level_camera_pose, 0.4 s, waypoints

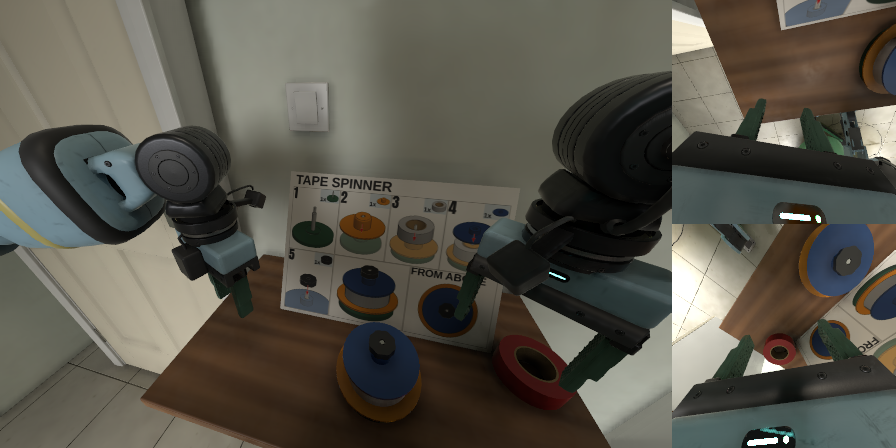R 192 230 151, 0 100 0, -65 0 76, 90. L -158 271 243, 0 100 0, 80 0 -60, 49. Base. Head 13 30. Camera 415, 0 50 87, 100 0 0
R548558288500600500435500576090 L460568311500600500580500440049 B500500500 E500500

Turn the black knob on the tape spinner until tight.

done
